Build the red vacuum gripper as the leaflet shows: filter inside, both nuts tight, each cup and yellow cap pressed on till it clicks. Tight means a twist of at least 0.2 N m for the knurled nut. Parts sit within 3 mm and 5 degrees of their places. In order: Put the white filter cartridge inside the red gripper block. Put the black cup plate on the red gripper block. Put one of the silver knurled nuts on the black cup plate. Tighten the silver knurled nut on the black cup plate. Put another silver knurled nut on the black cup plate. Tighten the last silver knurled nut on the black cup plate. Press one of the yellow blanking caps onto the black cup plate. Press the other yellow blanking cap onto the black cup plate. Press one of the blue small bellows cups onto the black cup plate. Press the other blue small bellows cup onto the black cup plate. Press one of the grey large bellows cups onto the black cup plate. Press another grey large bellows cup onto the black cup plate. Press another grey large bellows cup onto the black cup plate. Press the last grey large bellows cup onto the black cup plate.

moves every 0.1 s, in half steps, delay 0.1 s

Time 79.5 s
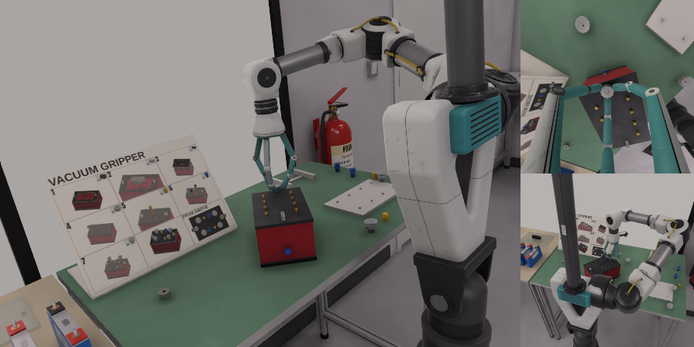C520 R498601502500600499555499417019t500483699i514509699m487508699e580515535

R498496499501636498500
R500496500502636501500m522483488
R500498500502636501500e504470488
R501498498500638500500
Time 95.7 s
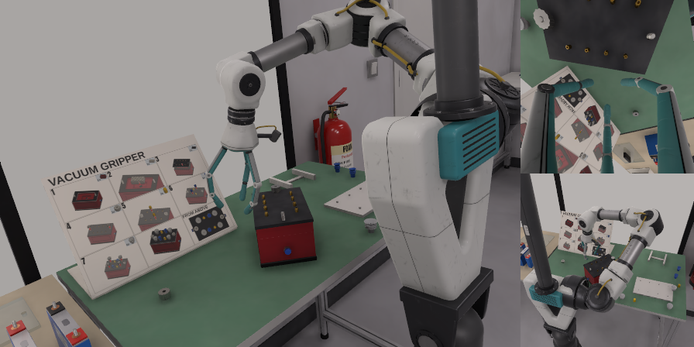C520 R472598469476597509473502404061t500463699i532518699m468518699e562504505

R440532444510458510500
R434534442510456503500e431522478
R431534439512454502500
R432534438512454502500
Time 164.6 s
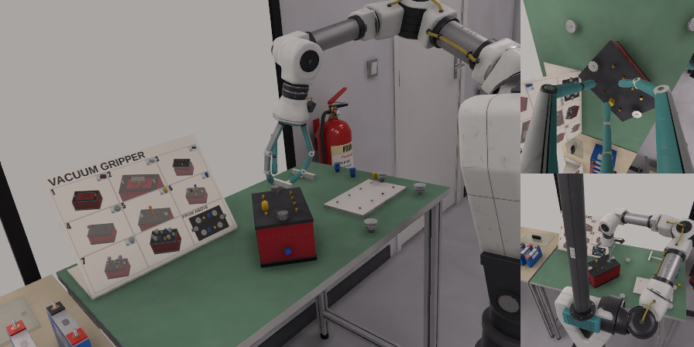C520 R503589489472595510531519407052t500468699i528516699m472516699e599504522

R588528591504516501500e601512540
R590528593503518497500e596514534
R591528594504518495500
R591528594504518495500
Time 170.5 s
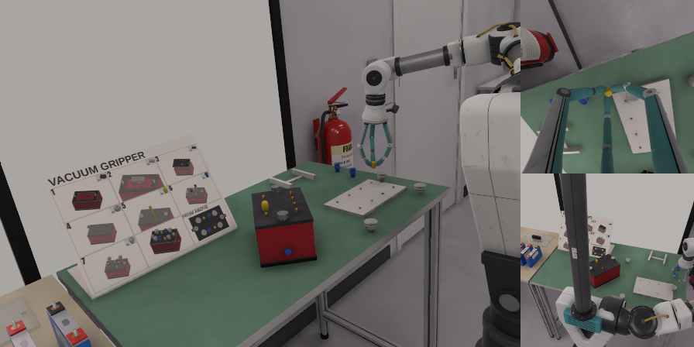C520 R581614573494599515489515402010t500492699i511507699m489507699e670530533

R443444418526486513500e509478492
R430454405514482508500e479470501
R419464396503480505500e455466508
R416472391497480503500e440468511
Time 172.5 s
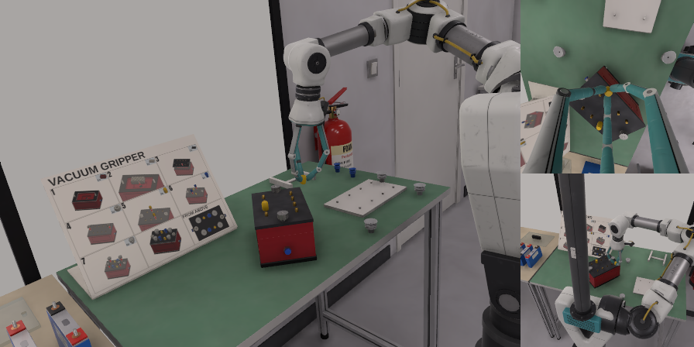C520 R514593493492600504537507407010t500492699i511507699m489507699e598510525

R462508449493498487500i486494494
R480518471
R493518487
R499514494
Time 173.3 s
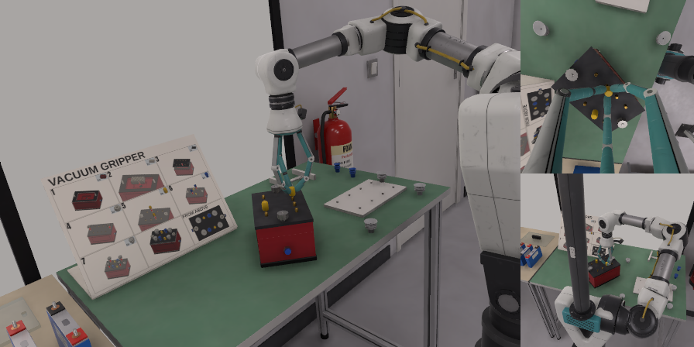C520 R508597485500600500539500408010t500492699i511507699m489507699e589512521

R499500502
R499504504
R499506504
R499506502
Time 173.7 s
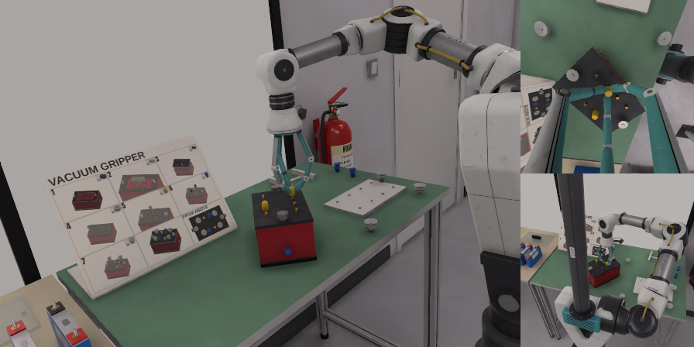C520 R508597486500600500539500408010t500492699i511507699m489507699e589513521

R498506499
R500508497
R500510497
R501510496
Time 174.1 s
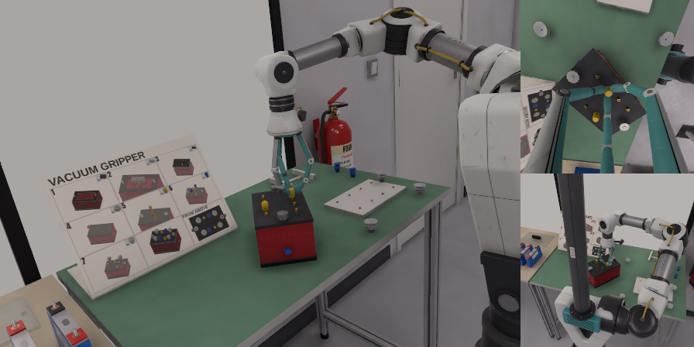C520 R508598487500600500539500408010t500492699i511507699m488507699e589513522

Ri485494495
R500502497
hold
hold
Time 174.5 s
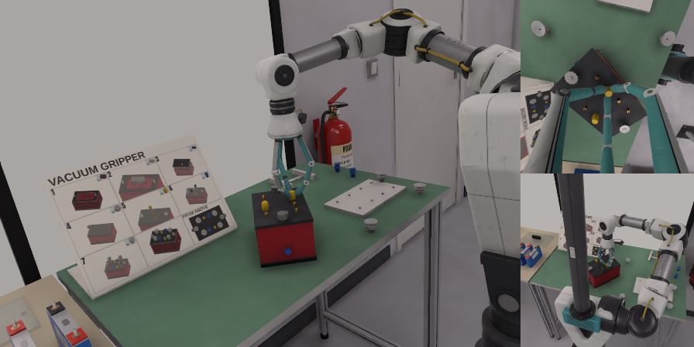C520 R508600486500600500539500408010t500492699i511507699m488507699e589514522

R500504497t500514495i478490491m524489490
R500508497t500519492i471486486m531485485
R500512497t500519492i471485486
R500514497i470485486m531484484
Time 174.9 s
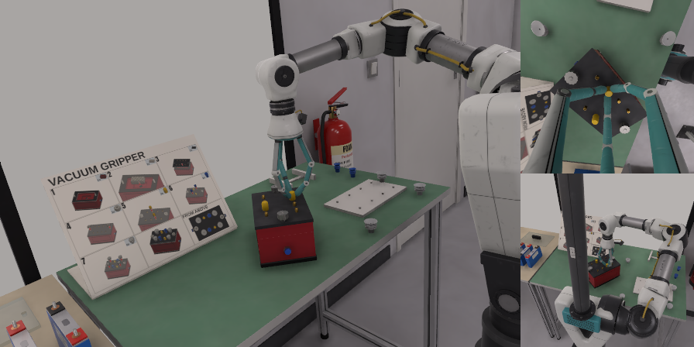C520 R508600487500600500539500408009t500493698i510507698m489508699e589514522

R500514497m530484485
Ri470486486
R500506497i470487487m530485486
R500500497
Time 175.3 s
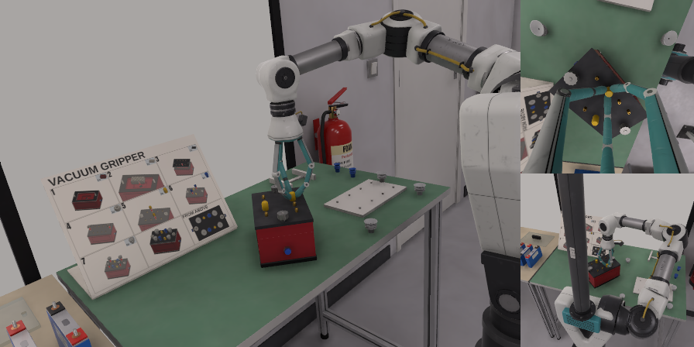C520 R508601487499600500538500408009t500493698i510507698m489507698e589515522

R500494497
R500490497
R501488496
hold
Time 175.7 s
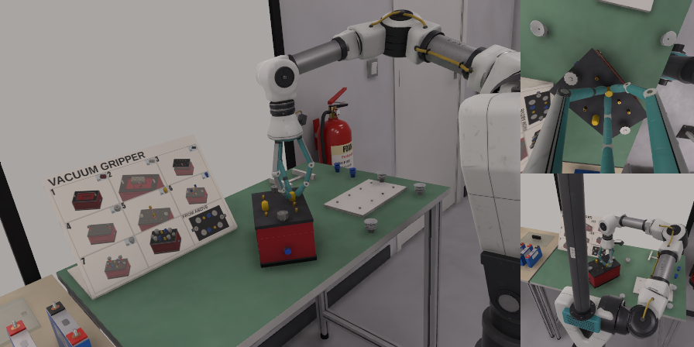C520 R508600487500600500539500408009t500493698i510507699m489508699e589514522

hold
hold
Rt500509497i484493494m516492494
R500486497t500501500i499500500m501500500
R500478497t500499500i501500500m499500500
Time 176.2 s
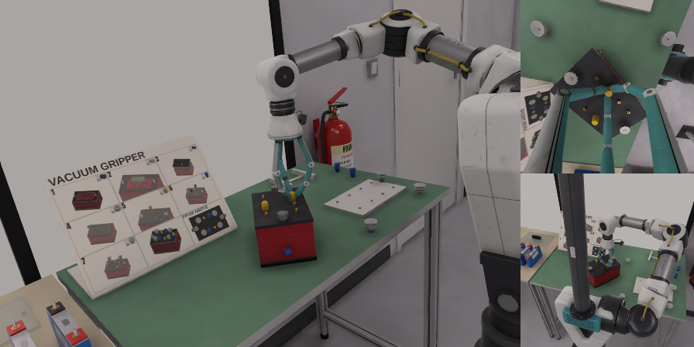C520 R508600487500600500539500408010t500492699i511507699m488508699e589514522

R501468498t500499499i501501499m499501499e505486497
R508460506502500501500t500498499i501501499m499501499e516480500
R517458521503500505500t500493500i504502500m496502500e537480512
R529472541509498518500t500487501i509505500m491504500e570480528
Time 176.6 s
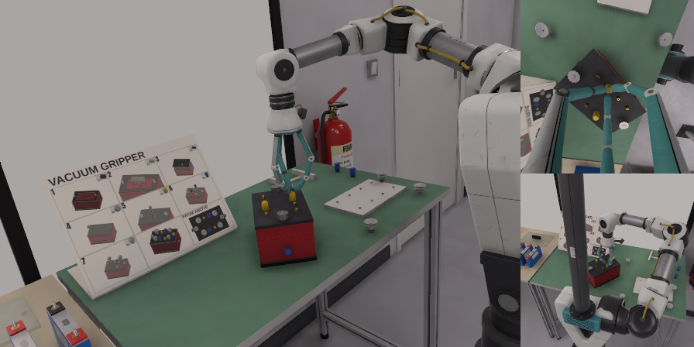C520 R508595487499600500538501408015t500490698i513508699m487509699e591511522

R542488557513498531500t500483502i513507501m487507501
R548502564518498538500t500482501i515508501m485508501
R553510568520498539500t500487500
R557518579519498528500i505502500m496502500
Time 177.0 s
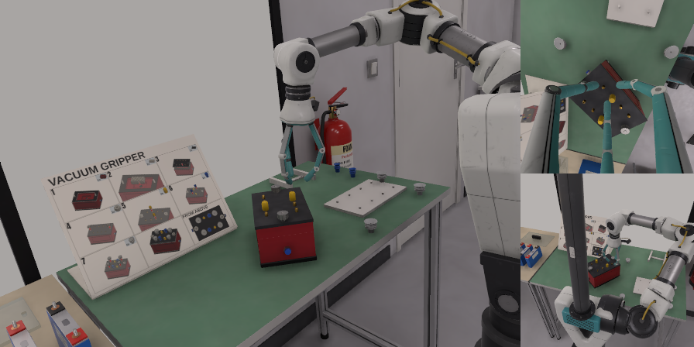C520 R514593497483598508538515409052t500468700i528516700m471517700e609508528

R560522592516498515500
R563526604513498506500e597524529
R563528610511498499500
R563528610511498496500
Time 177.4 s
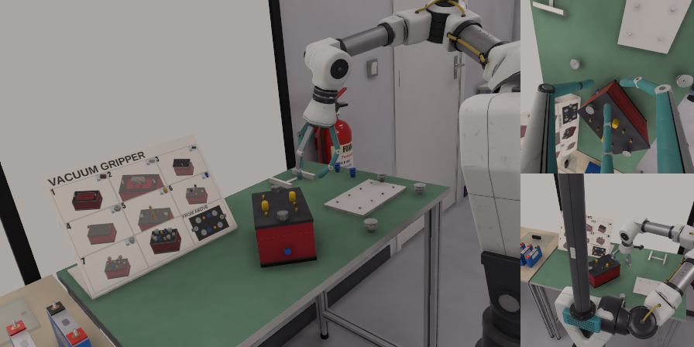C520 R522596511473595516537526411058t500464699i531517700m469518700e622511532

R565528611511498493500
R565528611511498493500
R565528611509498492500e575532512
R566528609508498493500e569530507
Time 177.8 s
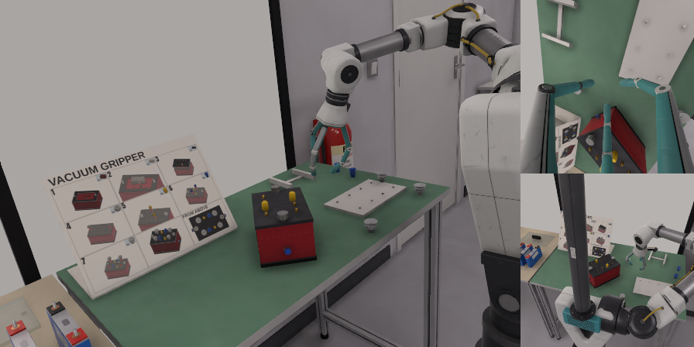C520 R535602533476595521539530413058t500464699i531517700m469518700e639517536

R565528611509498492500
R565526611511498493500
R565528611511498493500
R565528611509498492500
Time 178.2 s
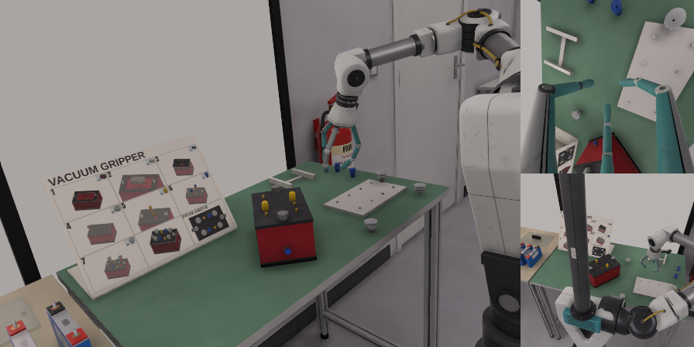C520 R546607552479594525542532415058t500464699i531517700m469518700e650522536

R563528610508498491500e546528501
R560526604505498491500e534520499
R555522598505498491500e526520500
R551520587502500491500e520520501
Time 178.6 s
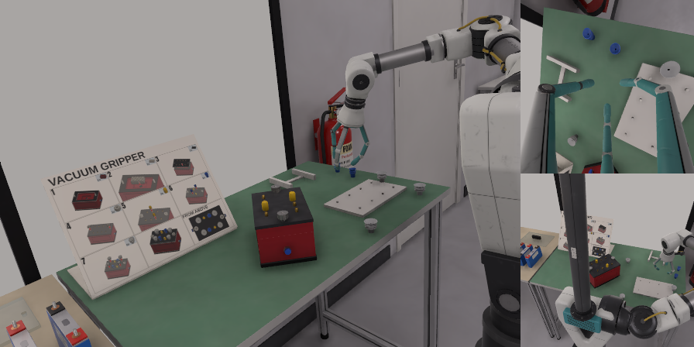C520 R555611568483594528544533417058t500464699i531517700m469518700e655525536

R544516576501500493500
R535512562
R529510547500500497500
R519506528
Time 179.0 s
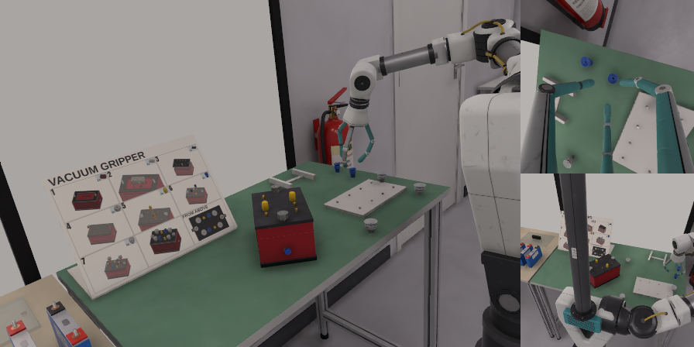C520 R564615583487595528546531417058t500464699i531517700m469518700e658529537

hold
hold
hold
hold
R497510500487500494500t500505500i495498500m505497500
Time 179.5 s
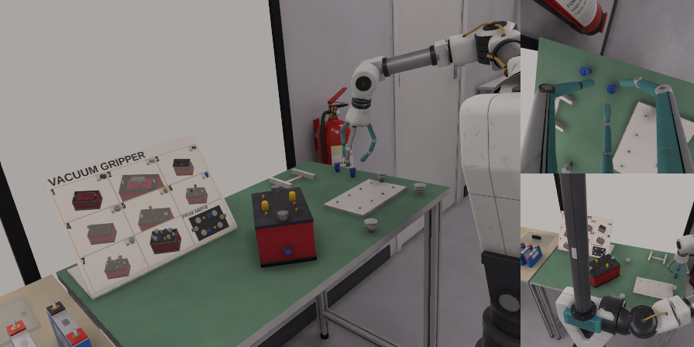C520 R566616586487595528546530417058t500464699i531517700m469518700e658529537

R497522503474500487500t500511500m509495500
R496534505465500482500i495497500m505497500
R495536503463500483500t500504500i495497500m504497500
R496534502468500485500i498499499
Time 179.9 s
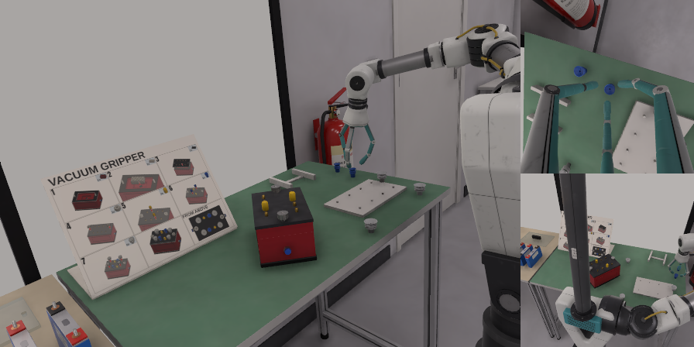C520 R566620586494599514548515413042t500475699i525515700m476514700e649532539

R497530500476500488500t500506498i491495497m510494497
R497524497t500501500i498499500m501500500
R498516496494500498500t500504499i494496499m506497498
Rt500497501i503501501m496503501
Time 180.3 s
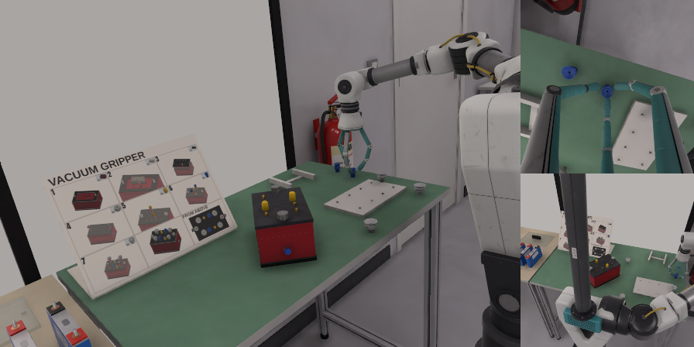C520 R566625585500600501548501412030t500478698i519511698m483510698e643535540

Ri502501501m497502501
R501500498t500497501
hold
hold
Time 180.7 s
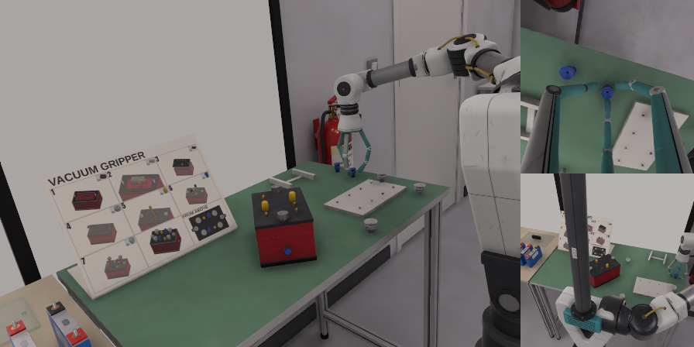C520 R566627585500600500548500412036t500475699i521512699m479512699e642536540

hold
Rt500504500i496498500m504497500
hold
R498496496t500504500i496498500m504497500
Rt500504500i496498500m504498500
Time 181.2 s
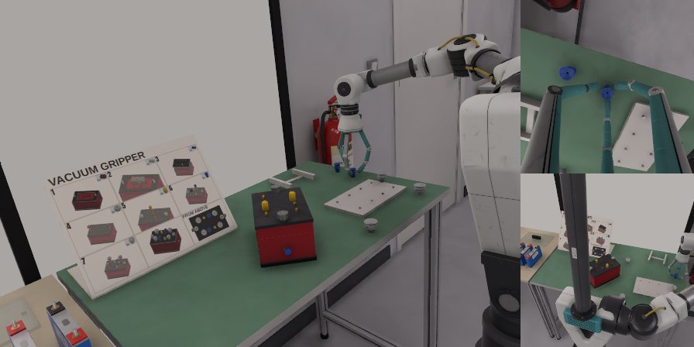C520 R566627586500600500548500412029t500479699i518510699m482510699e642536540

Rt500504500i496498500m504498500
Rt500504500i496497500m504498500
Rt500504500i496497500m504498500
Rt500500501i499499500m501500500
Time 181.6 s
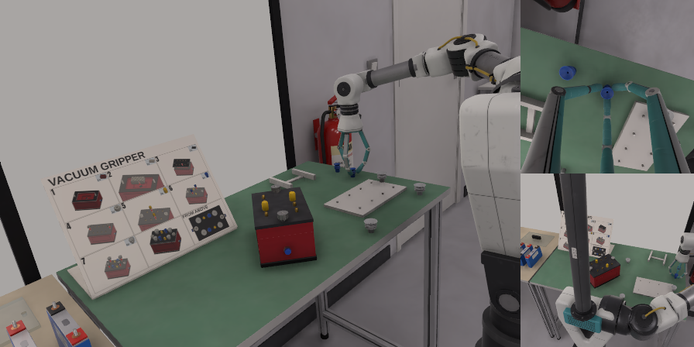C520 R566627585500600500548500412020t500483699i514508700m486508700e642536540

Rt500504499i494497498m506496498
Rt500508497i488494495m512493495
Rt500511496i485492494m515492494
hold
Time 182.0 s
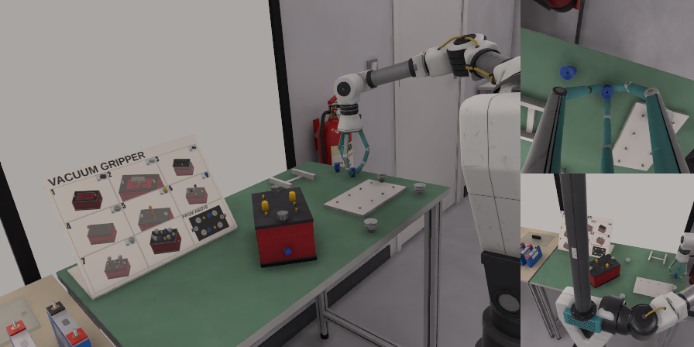C520 R566627585500600500548500412018t500485699i513508699m487507699e642536540

R501490496
R501476493
R493464479506500502500
R484460456517498508500
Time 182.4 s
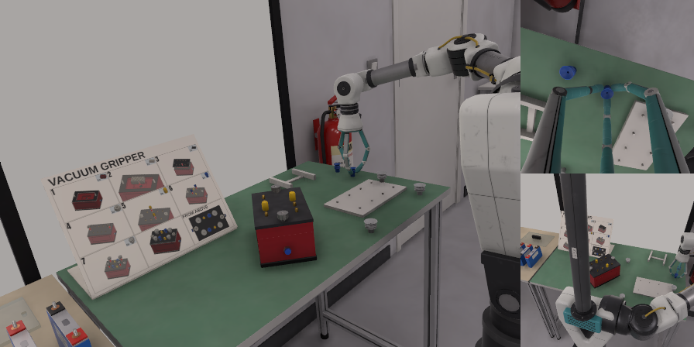C520 R566625585500600500548500412016t500486699i513507699m487507699e643534540

R476462437527496514500e553468489
R472466426535492520500e560468486
R468468415537488522500
R463470409532482521500
